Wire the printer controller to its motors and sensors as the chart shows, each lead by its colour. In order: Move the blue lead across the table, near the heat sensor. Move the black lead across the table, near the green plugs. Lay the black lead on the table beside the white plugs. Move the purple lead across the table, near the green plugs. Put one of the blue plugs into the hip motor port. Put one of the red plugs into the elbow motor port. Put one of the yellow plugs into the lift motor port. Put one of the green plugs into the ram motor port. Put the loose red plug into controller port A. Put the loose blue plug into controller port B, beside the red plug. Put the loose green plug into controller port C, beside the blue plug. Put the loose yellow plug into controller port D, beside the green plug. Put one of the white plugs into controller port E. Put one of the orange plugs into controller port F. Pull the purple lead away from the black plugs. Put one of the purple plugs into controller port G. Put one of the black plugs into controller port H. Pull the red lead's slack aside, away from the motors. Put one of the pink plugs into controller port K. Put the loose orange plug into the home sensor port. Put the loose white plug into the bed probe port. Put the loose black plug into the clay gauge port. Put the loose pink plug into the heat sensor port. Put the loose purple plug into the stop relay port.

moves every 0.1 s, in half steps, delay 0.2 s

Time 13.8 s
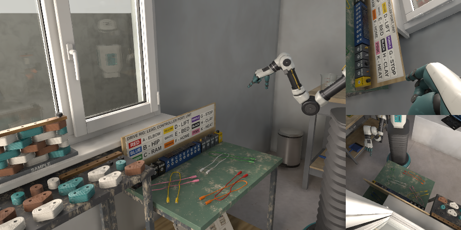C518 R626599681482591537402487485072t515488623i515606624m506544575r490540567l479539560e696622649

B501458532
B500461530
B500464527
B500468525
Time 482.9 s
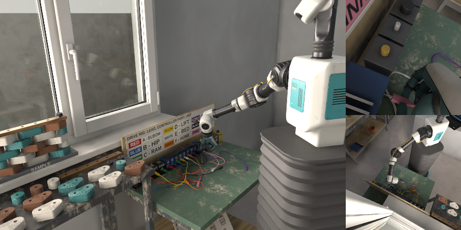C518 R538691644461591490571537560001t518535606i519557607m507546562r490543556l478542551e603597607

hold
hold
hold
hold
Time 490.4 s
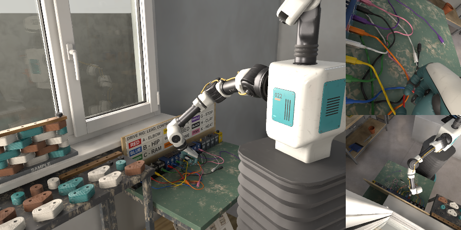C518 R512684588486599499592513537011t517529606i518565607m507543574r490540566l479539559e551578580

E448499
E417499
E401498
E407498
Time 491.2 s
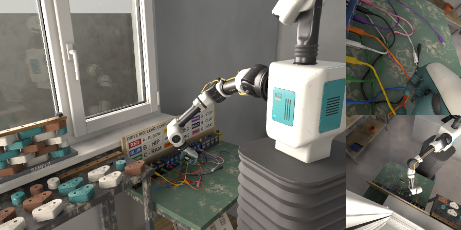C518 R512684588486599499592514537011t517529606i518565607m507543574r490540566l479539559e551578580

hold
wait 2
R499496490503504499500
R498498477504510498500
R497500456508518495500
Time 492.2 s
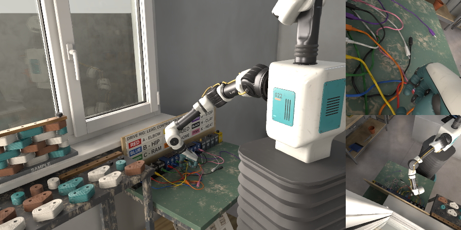C518 R511685579490599508597508524011t517529606i518565607m507543574r490540566l479539559e552591575

R491520443523528493500
R496522472517516496500
R501520491
hold
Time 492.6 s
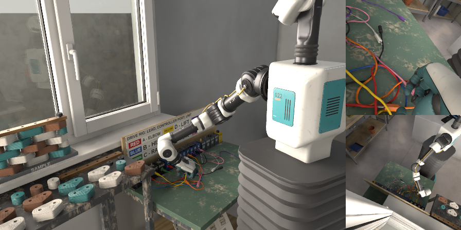C518 R509689565499597526600500502011t517529606i518565607m507543574r490540566l479539559e549606563

R503502499500500500500
hold
R501498498
hold
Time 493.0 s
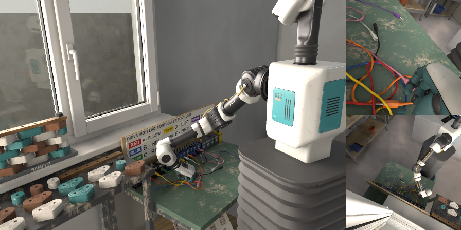C518 R510691565500596528600500501011t517529606i518565607m507543574r490540566l479539559e549607562

R498496499500498500500
R499496497500494500500
R497494493500484500500
R495496490500474500500
R490496486500466500500
R486496484500460500500
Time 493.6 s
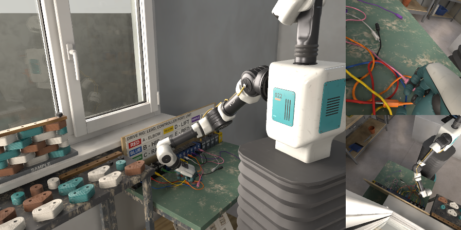C518 R509691565498596527600500508011t517529606i518565607m507543574r490540566l479539559e550608562

R486496484500460500500
R491496485500464500500
R495498490502474501500
R497498493502484501500
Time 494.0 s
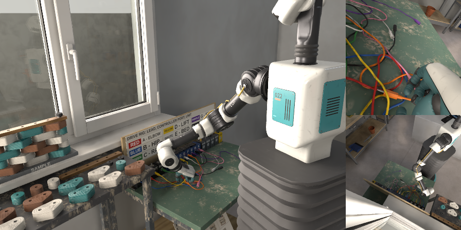C518 R506691562491596525594500534011t517529606i518565607m507543574r490540566l479539559e552610561

R499498494500492500500
R499496497500496500500
hold
hold
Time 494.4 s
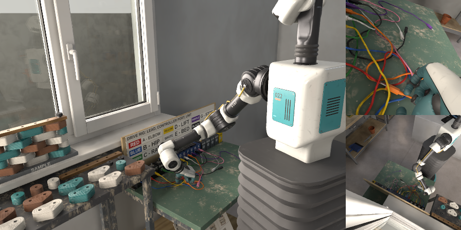C518 R506691561488596525590500543011t517529606i518565607m507543574r490540566l479539559e553610561

hold
R501508498500504500500
R500516500500506500500
R502518501500508500500
R503512502500506500500
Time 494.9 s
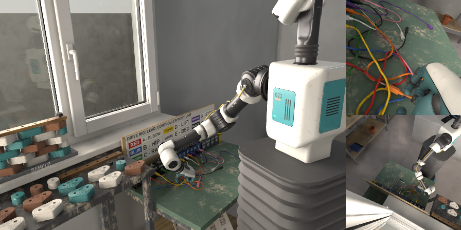C518 R506692561488596525591500542011t517529606i518565607m507543574r490540566l479539559e553611560

R507508507
R512504512
R516500517
R516498517
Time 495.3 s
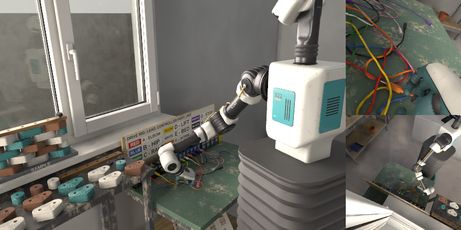C518 R507695562489596525592500539011t517529606i518565607m507543574r490540566l479539559e553611560

R516498517
R516496517
R512496515
R510496511
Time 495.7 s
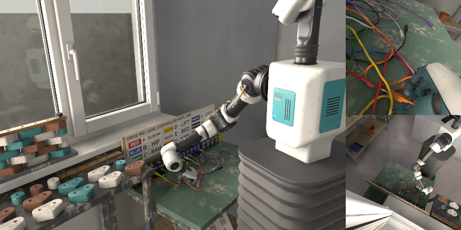C518 R510695566489596525592500540011t517529606i518565607m507543574r490540566l479539559e555609563

hold
hold
hold
hold
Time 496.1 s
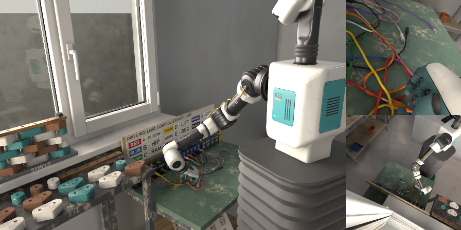C518 R511695568489596525592500540011t517529606i518565607m507543574r490540566l479539559e555608564

hold
R499500497
R499502497
R499506497
R499510497
R499512497
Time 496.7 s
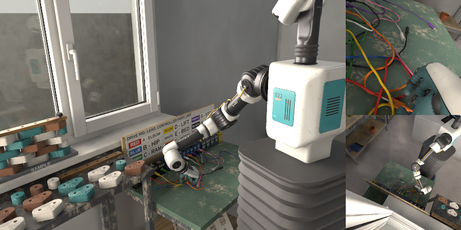C518 R511696568489596525592500540011t517529606i518565607m507543574r490540566l479539559e555609563

R499508497
hold
hold
R501498498
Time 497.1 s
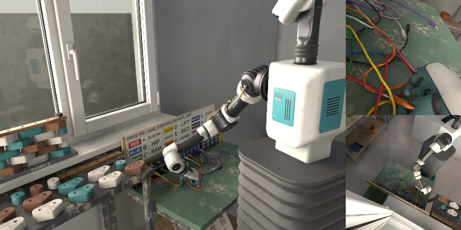C518 R511698568489596525592500540011t517529606i518565607m507543574r490540566l479539559e555610562

hold
Ri500500501
hold
Rt500499501
Ri500501500
R501500498
hold
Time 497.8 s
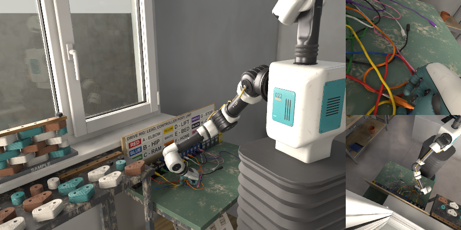C518 R511698568489596525592500540011t517528607i518565608m507543574r490540566l479539559e555610562

hold
hold
R497500498t500505500i500496501
R494500499
R495500497i500495500
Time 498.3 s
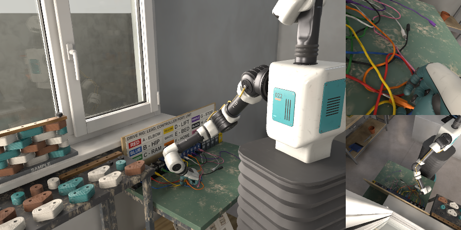C518 R511698568489596525592500540010t518529607i518565608m507543574r490540566l479539559e555610562

Rt500503500i500501500
R498502496
Rt500499499i500499499
Rt500503497i501492497m500500499r500500499l500500499
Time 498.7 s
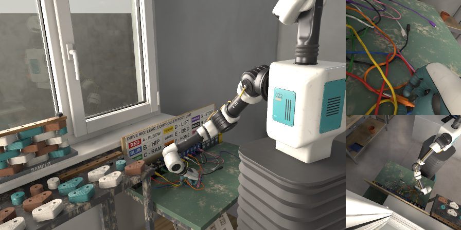C518 R510698568489596525592500540006t518533607i518564608m507543574r490540566l479539559e555611561

Rt500501500i500496500m500500501r500500501l500500501
Rt500503501i500496501r500500501l500500501
Rt500501500i500498500m500500501r500500501l501500500
Rt501511494i502489495m500500498r500500497l500500498
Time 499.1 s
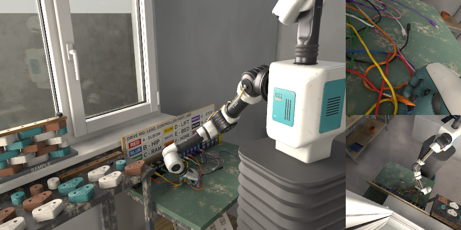C518 R510699567489596525592500540003t518534606i518560607m507543574r490540566l479539560e555611561

Rt503520487i504482488m500500497l501500497
Rt503522486i504480487m500500497r500500497
Rm500500497r500500497l501500497
Rm500500497r500500497
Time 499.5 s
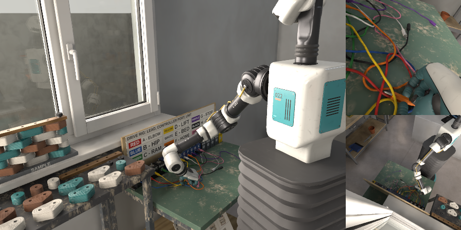C518 R510699568489596525592500540000t519537604i519558606m507543572r490540564l479539557e555611561

Ri504480487m500500497r500500497l500500498
Rt502520487i504479487m500500497r500500497l500500498
hold
R499498497t502521486m500500497r500501497l500501498
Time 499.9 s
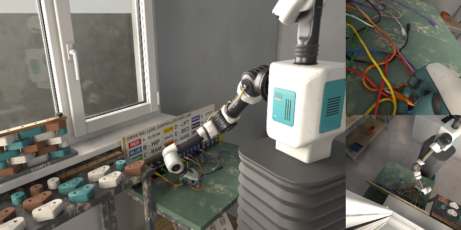C518 R510699567489596525592500540000t519538605i519559607m507543568r490540560l479539555e555611561

R499492497
R497482498m500500497l500501498
R490460494496496500500
R481440486490490501500i505478485m500501498r499501499l500501499
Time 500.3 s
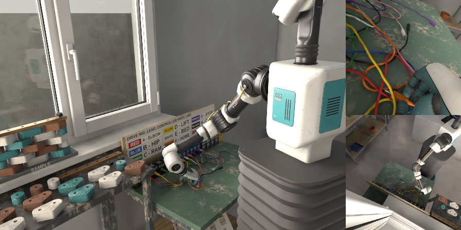C518 R510697567489596525592500540000t519538605i518558607m507543565r490541557l479540552e555610562

R465428473479478503500
R450424460469468504500
R439426450465462507500m500501500r500502499l500501499
R436428444463460510500
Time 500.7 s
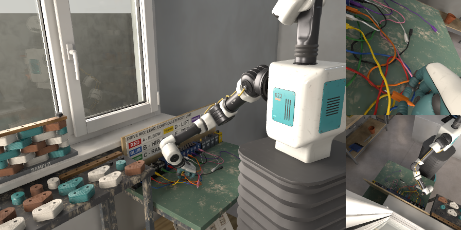C518 R504685562485598511586507551000t519538605i518558607m507544563r490542557l478541551e552600569

R439436443467460512500
R440440444468462513500
R450454452473468514500
R459468460477474514500
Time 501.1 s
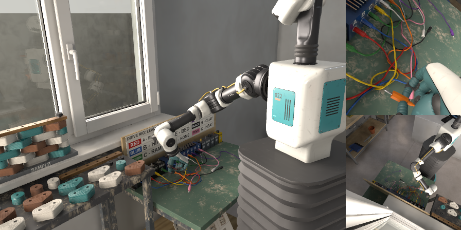C518 R491672551479596483568527568000t518538605i518558607m507545563r490543556l478542551e546588574

R475484473484482511500
R486490482489490507500
R494496491493494503500
R496496495
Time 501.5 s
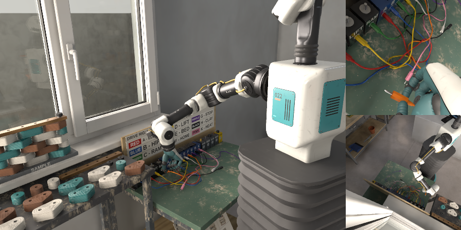C518 R485668544475591468556541572000t518538605i518558607m507545563r490543556l478542551e544582576

hold
hold
hold
B499499498
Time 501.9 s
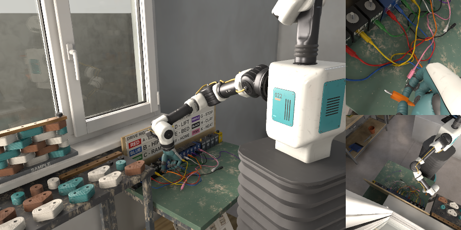C518 R484668544475591467555542573000t518538605i518558607m507545563r490543556l478542551e544582576

B496497490
B491493477
B486490462
B480486449
B476483438
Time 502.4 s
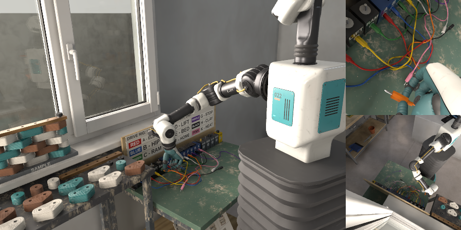C518 R489668550474591468558541570000t519538605i518558607m507545563r490543556l478542551e553582582

B472480429
B470480424
B469479422
B469479422
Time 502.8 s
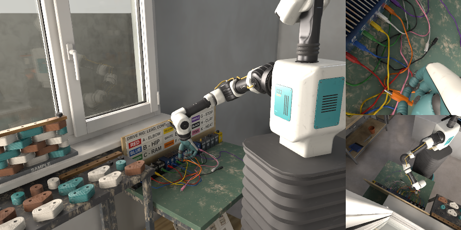C518 R513668580468591473570542558000t519538605i518558607m507545563r490543556l478542551e583582600

B470480424
B472482430
B476484439
B480486449
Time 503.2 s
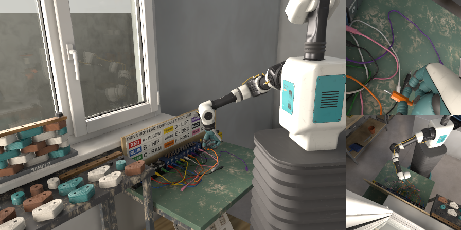C518 R549668608463591481581542542000t519538605i518558607m507545563r490543556l478542551e621582612

B486489461
R496498498 B491493476
B496497490
hold
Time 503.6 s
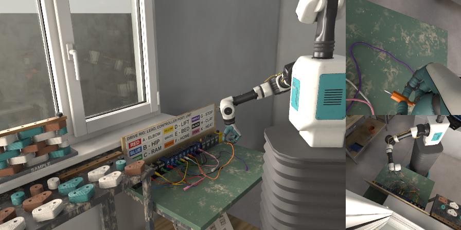C518 R574668621460591486585542531000t519538605i518558607m507545563r490543556l478542551e642582615

hold
hold
hold
hold
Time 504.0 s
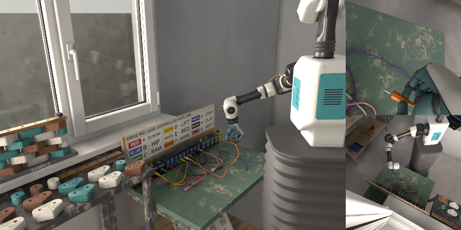C518 R575668621461591486586542530000t519538605i518558607m507545563r490543556l478542551e643582615

R500502498
R500514498e498516500
R500530496e498528502
R500542498e496538504
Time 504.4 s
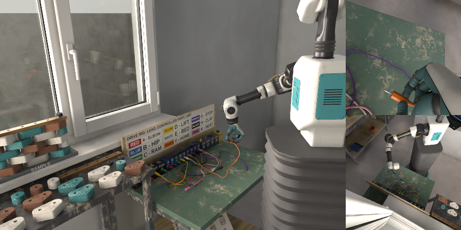C518 R575669621461591486586542530000t519538605i518558607m507545563r490543556l478542551e643583615

R498538498e494532506
R498526500e492518508
R498508498e494504508
hold
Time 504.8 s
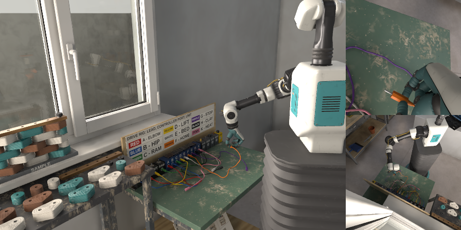C518 R575677621461591486586542530000t519538605i518558607m507545563r490543556l478542551e642589616

hold
hold
hold
R496490502502494500500
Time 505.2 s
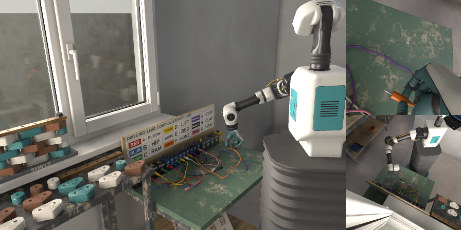C518 R575677621461591486586542530000t519538605i518558607m507545563r490543556l478542551e641589616

R490480510504488500500
R479472525506476504500
R467480541508468510500
R458510559511464522500
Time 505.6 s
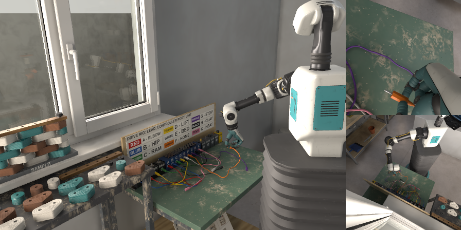C518 R574675623461591486584541535000t519538605i518558607m507545563r490543556l478542551e640586617

R454542570513466532500
R456552564511474532500
R462544551511484526500
R471526531506492514500
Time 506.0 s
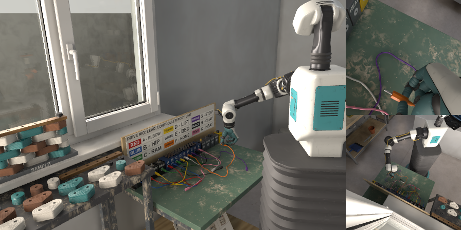C518 R565679635451585482566550556000t519538605i518558607m507545563r490543556l478542551e641591615

R481514517
R488504506502500502500
hold
hold
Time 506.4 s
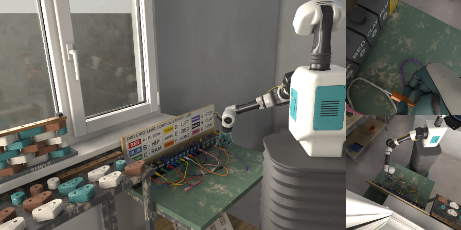C518 R560684641445582481559553561000t519538605i518558607m507545563r490543556l478542551e640599612

hold
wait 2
R490496506498498498500
R480498515496496496500
R471502523494496494500
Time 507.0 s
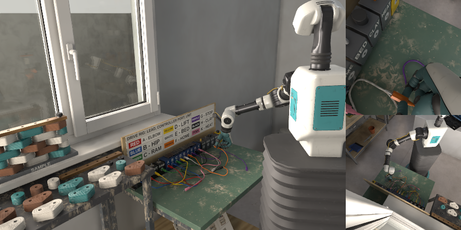C518 R559684641445582482559553561000t519538605i518558607m507545563r490543556l478542551e640600612

R465508527494496492500
R463514527494496492500
R467518523496496494500
R475518519
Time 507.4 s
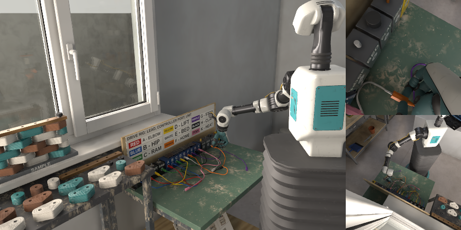C518 R554686646449583477559553561000t519538605i518558607m507545563r490543556l478542551e630608609

R482516515
R488510510
R490502508
R488496508
